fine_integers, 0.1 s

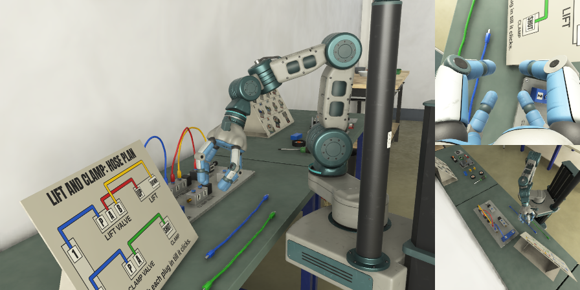R 326 270 150, -6 51 -86, 99 -9 -12, 56, tips 0 -37 158, 37 0 158, 0 38 158, -37 0 157. Base. Camera -464 916 521, 74 -62 -26, -65 -76 -3
32611,26995,15005,-19963,-17698,-4147,5594,0,-3737,15775,3718,0,15774,0,3757,15758,-3746,0,15727,0,0,0

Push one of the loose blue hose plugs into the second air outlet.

28664,30787,12070,-19742,-15656,-3026,5587,0,-3740,15772,3800,0,15768,0,3726,15750,-3800,0,15739,13,3,-1
